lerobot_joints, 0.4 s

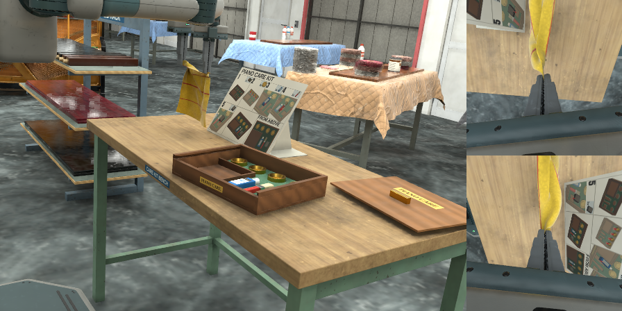R joints 89 6 -83 65 86 -95 -18, 712 13 269, 0 0 -100, 97 -24 0, 3. L joints 94 32 -93 78 93 -90 -31, 716 222 269, 0 1 -100, -98 -22 0, 3. Torso joints 842. Base. Camera -317 -1676 526, 55 79 -28, 83 -55 9
{"right_j1.pos": 88.7, "right_j2.pos": 6.3, "right_j3.pos": -83.2, "right_j4.pos": 64.5, "right_j5.pos": 85.9, "right_j6.pos": -95.4, "right_j7.pos": -17.9, "right_grip.pos": 2, "left_j1.pos": 94.0, "left_j2.pos": 31.9, "left_j3.pos": -93.2, "left_j4.pos": 77.9, "left_j5.pos": 93.1, "left_j6.pos": -89.7, "left_j7.pos": -31.4, "left_grip.pos": 2, "t1.pos": 842.4, "forward.pos": 0.0, "left.pos": 0.0, "turn_left.pos": 0.0}

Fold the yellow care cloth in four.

{"right_j1.pos": 86.4, "right_j2.pos": 9.3, "right_j3.pos": -85.0, "right_j4.pos": 74.6, "right_j5.pos": 85.3, "right_j6.pos": -93.3, "right_j7.pos": -6.6, "right_grip.pos": 3, "left_j1.pos": 91.6, "left_j2.pos": 35.8, "left_j3.pos": -94.0, "left_j4.pos": 87.3, "left_j5.pos": 91.1, "left_j6.pos": -87.1, "left_j7.pos": -21.5, "left_grip.pos": 0, "t1.pos": 843.2, "forward.pos": 0.0, "left.pos": 0.2, "turn_left.pos": 0.0}
